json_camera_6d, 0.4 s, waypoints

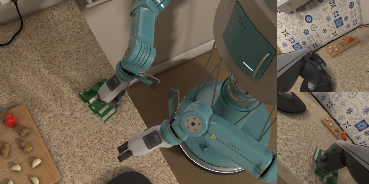R -78 30 1288, 0 36 93, -86 48 -19, 0, tips 15 36 126, 22 50 126, 4 52 126. L -19 149 1103, -32 30 90, 82 -39 42, 31, tips 15 -24 125, 22 -70 126, 4 -70 125. Camera 2094, 4 -44 -90
{"right": {"position": [-0.078, 0.030, 1.288], "rotation": [0.513, 0.801, -0.309, -0.859, 0.478, -0.185], "gripper": 0.000, "thumb": [0.015, 0.036, 0.126], "index": [0.022, 0.050, 0.126], "middle": [0.004, 0.052, 0.126]}, "left": {"position": [-0.019, 0.149, 1.103], "rotation": [-0.479, -0.869, 0.122, 0.818, -0.391, 0.423], "gripper": 0.031, "thumb": [0.015, -0.024, 0.125], "index": [0.022, -0.070, 0.126], "middle": [0.004, -0.070, 0.125]}}

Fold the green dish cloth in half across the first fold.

{"right": {"position": [-0.078, 0.030, 1.288], "rotation": [0.513, 0.801, -0.309, -0.859, 0.478, -0.185], "gripper": 0.000, "thumb": [0.017, 0.056, 0.119], "index": [0.020, 0.038, 0.121], "middle": [0.005, 0.047, 0.123]}, "left": {"position": [-0.019, 0.149, 1.102], "rotation": [-0.479, -0.869, 0.122, 0.818, -0.391, 0.422], "gripper": 0.031, "thumb": [0.015, -0.024, 0.125], "index": [0.022, -0.070, 0.126], "middle": [0.004, -0.069, 0.125]}}
